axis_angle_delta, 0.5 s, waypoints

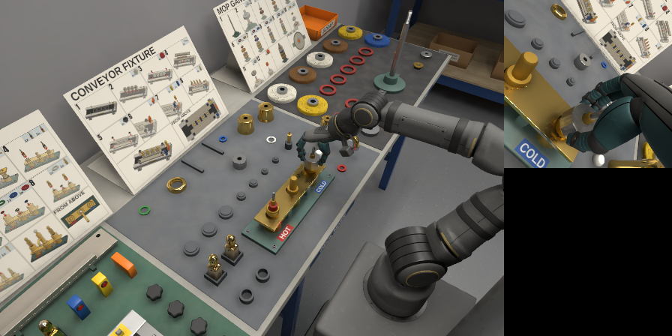R 368 -107 95, -1 0 -100, 100 7 -1, 32, tips 12 17 105, 20 62 105, 5 62 105. Base. Camera 85 541 779, 41 -56 -72, -81 -59 -1

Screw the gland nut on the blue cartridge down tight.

position: 0.1 0.0 -0.2; rotation: 0.00 -0.01 -1.00 74.3; gripper: 1.8; thumb: 0.2 0.8 -0.2; index: -0.1 -0.6 -0.1; middle: 0.0 -0.6 -0.2
